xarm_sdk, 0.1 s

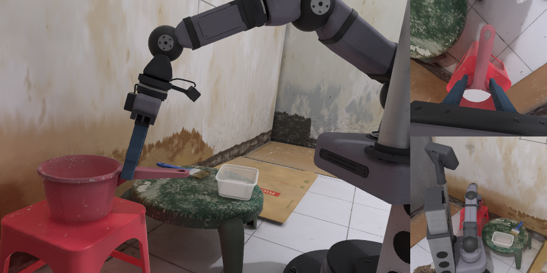R 178 592 340, 5 22 -97, -98 20 0, 58. Camera -481 641 563, 93 -30 -21, -29 -95 9
arm.set_servo_cartesian([178.2, 591.8, 339.6, -180.0, 13.1, -101.5])
arm.set_gripper_position(383)

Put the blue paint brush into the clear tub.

arm.set_servo_cartesian([186.8, 579.2, 368.2, -180.0, 13.1, -102.3])
